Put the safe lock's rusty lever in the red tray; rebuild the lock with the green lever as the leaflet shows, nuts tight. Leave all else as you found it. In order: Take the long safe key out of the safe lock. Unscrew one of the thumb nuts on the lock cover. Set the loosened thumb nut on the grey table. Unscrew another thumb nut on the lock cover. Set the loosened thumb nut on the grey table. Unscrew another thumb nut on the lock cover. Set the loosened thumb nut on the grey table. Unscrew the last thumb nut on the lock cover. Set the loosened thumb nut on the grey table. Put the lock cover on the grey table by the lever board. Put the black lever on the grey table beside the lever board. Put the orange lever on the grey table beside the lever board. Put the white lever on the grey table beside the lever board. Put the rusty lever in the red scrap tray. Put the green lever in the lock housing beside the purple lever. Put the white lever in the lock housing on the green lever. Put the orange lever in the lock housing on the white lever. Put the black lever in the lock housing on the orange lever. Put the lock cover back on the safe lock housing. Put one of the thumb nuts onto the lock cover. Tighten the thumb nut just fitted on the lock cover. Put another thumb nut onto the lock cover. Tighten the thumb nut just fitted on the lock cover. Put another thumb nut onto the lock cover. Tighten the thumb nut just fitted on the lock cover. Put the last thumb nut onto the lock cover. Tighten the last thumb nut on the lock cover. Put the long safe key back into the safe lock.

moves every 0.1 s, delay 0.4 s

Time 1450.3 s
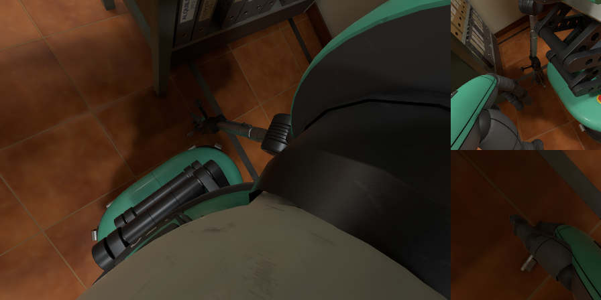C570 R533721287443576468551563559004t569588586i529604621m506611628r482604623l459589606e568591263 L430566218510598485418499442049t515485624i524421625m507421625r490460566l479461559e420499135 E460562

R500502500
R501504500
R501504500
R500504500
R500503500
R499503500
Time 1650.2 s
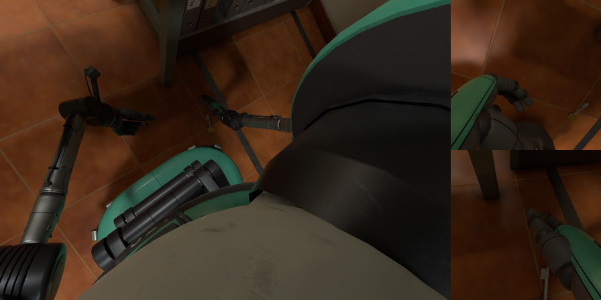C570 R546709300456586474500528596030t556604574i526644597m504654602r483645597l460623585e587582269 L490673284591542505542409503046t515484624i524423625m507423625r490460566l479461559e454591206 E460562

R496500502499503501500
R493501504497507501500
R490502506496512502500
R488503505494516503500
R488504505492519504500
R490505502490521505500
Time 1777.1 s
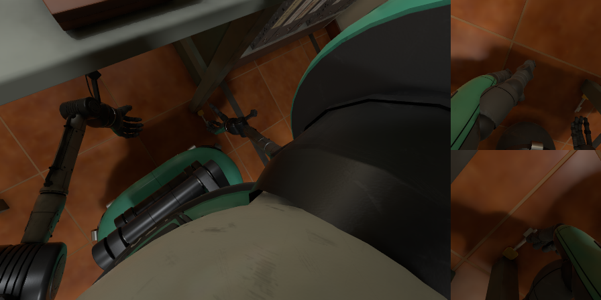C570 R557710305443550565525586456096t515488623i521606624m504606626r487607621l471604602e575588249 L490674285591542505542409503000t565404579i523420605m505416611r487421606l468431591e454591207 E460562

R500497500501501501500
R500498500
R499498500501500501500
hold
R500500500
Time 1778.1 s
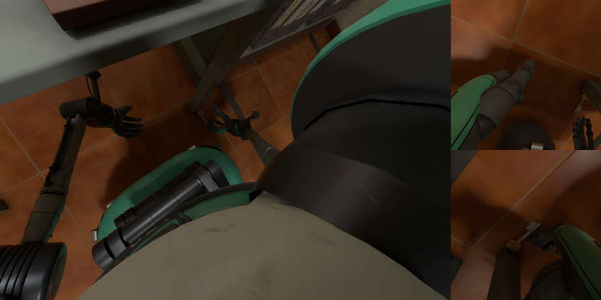C570 R557707306441544568521589460096t515488623i521606624m504606626r487607621l471604602e575588246 L490674285591542505542409503000t565404579i523420605m505416611r487421606l468431591e454591207 E460562

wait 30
Rt510502501i501506498m500503499
Rt537530501i505520490m501516497r499507498l499502499
Rt555564486i509529481m501530490r496521491l494507495
Rt541589465i511532474m502539480r493530483l487512490
Rm501532478r492528480l484516484
Rt497536479i504512487r494520481l487512487
Rt493514493i502505494m500508491l492506491
Rt495506497l496504494
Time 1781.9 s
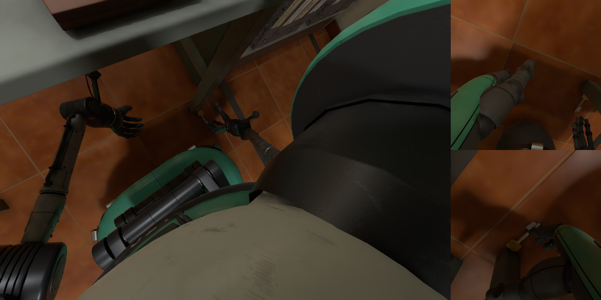C570 R557707306441544568521589460083t566531618i528628612m505630619r484622616l468608600e575588246 L490674285591542505542409503000t565404579i523420605m505416611r487421606l468431591e454591207 E460562

Rt498504497
R496502501499497498500l499502497
R492505503497494496500
R490507505496492495500
R489508504496491495500
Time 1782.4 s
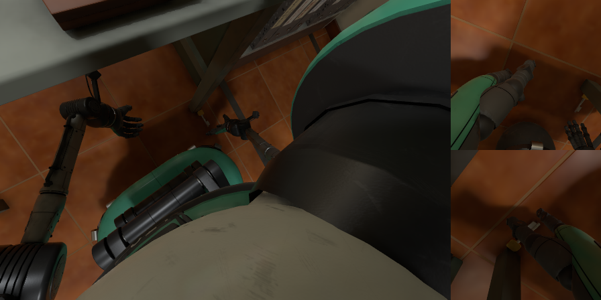C570 R557707306441544568521589460050t568586589i534645594m505657598r477646596l452623583e575588246 L490674285591542505542409503000t565404579i523420605m505416611r487421606l468431591e454591207 E460562

R488509503495490495500
R489509504495490494500
R490508504496491494500
R491508503496492495500
R493507502497495497500
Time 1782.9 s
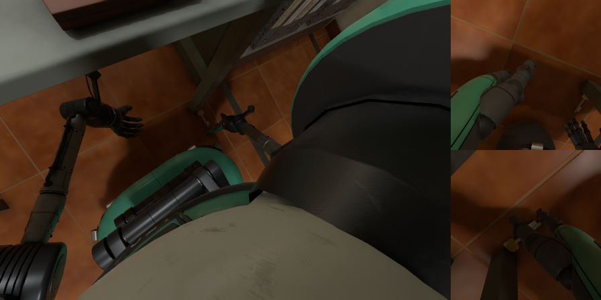C570 R552711307437552557533585459049t569587587i534645595m505657598r477646595l451622584e574589253 L490674285591542505542409503000t565404579i523420605m505416611r487421606l468431591e454591207 E460562

R496506502
R498505502
R498503503
R499501502
R500500502
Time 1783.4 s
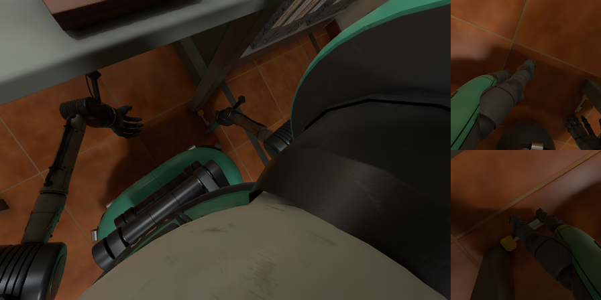C570 R547716308434560545545579459049t569587587i534645595m505657598r477646595l451622584e570590261 L490674284591542505542409503000t565404579i523420605m505416611r487421606l468431591e454591207 E460562

hold
hold
R500500500
hold
hold
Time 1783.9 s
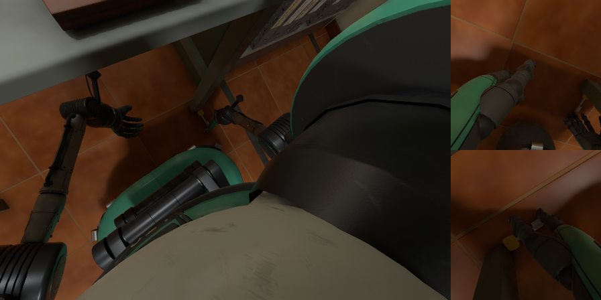C570 R546717309434560545545579459049t569587587i534645595m505657598r477646595l451622584e568591263 L490674285591542505542409503000t565404579i523420605m505416611r487421606l468431591e454591207 E460562

R499500501
R498500501
R497499502
R498499502
R498499502m500499501
R499500502
R498500503
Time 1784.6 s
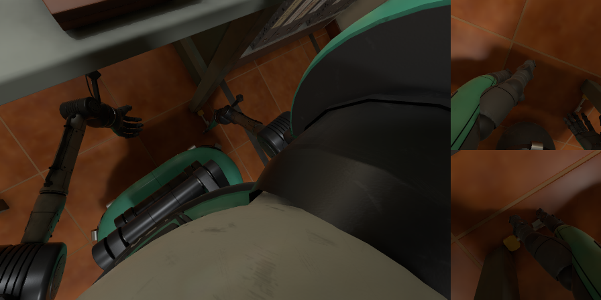C570 R546717309435561545545579459049t569587587i534645595m506658597r477646595l451622584e567591263 L490674285591542505542409503000t565404579i523420605m505416611r487421606l468431591e454591207 E460562

R498500503
R498499503m502499501
R498499504m502498502
R498499504m502498503
R498498504m502497504
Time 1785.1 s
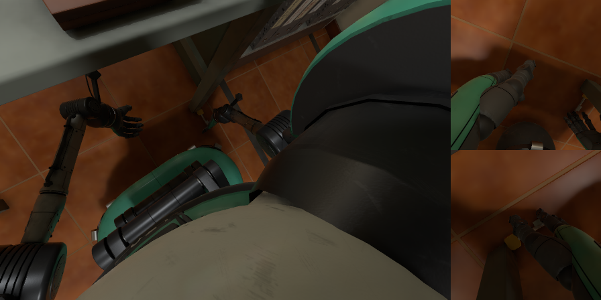C570 R545717311435561545545579458049t569587587i534645595m505658596r477647595l451622584e566591265 L490674285591542505542409503000t565404579i523420605m505416611r487421606l468431591e454591207 E460562

Rm503496506
hold
Rm503495507
Rm503494508
Rm503493509
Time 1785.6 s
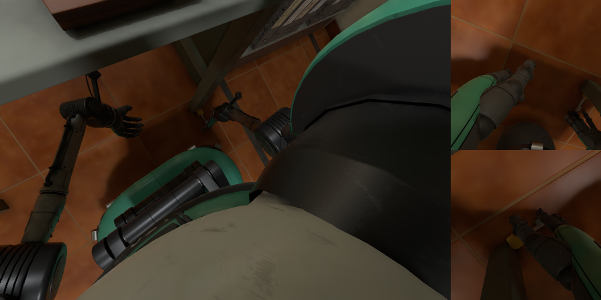C570 R545717312435561545545579458050t569587587i534645595m504660594r477647595l451622584e566591266 L490674284591542505542409503000t565404579i523420605m505416611r487421606l468431591e454591207 E460562

R498498502m504493509
R497497502m504493509
Rm504493509
R498496503
R498495503m504492510
R498494503e509498497
R497493503501500502500m504491511
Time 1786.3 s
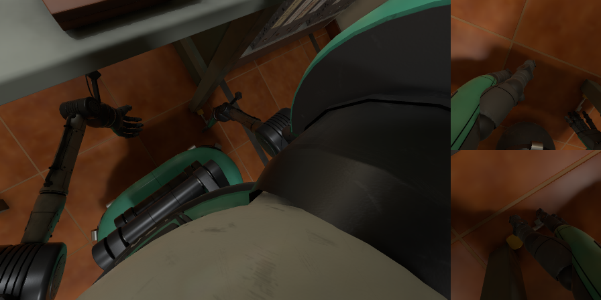C570 R545717311435562545545578458050t569587587i534645595m505659595r477647595l451623584e567591265 L490674284591542505542409503000t565404579i523420605m505416611r487421606l468431591e454591207 E460562

R498492503
R497492502m504491511
R497491503502499502500m504491511
R497491503m504491511
R497491504
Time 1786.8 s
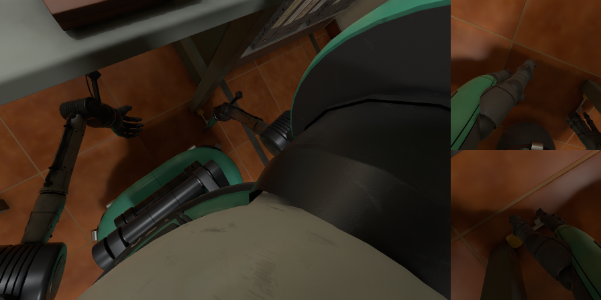C570 R545715311435562544545578457049t569587587i534645595m505659595r477647595l451623584e571590263 L490674284591542505542409503000t565404579i523420605m505416611r487421606l468431591e454591207 E460562

R497491504m503490511
R497491505501500502500
R497492505
R496492505m503492509
R496492506
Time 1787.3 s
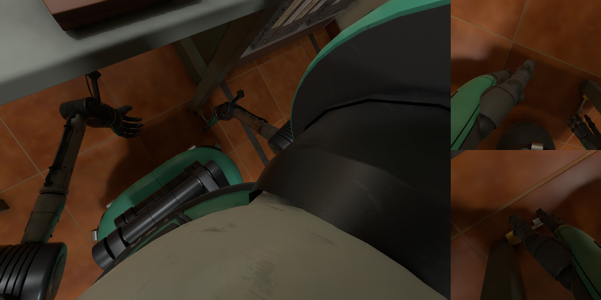C570 R545712311434561544544578457049t569587587i534645595m506657597r477647595l451623584e575589260 L490674285591542505542409503000t565404579i523420605m505416611r487421606l468431591e454591207 E460562

R496492506m503493508
R496493506502500502500
R496494506
R496495506m503493508
R496495505502499502500
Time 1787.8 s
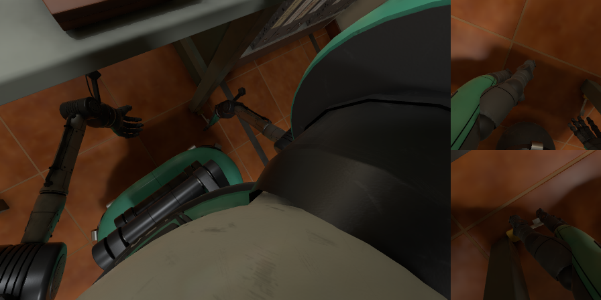C570 R545708313434562543544578456048t569587587i534645595m506656598r477647595l451623583e578588258 L490674285591542505542409503000t565404579i523420605m505416611r487421606l468431591e454591207 E460562

hold
R497497503m503493508
hold
R497499503502500502500
hold
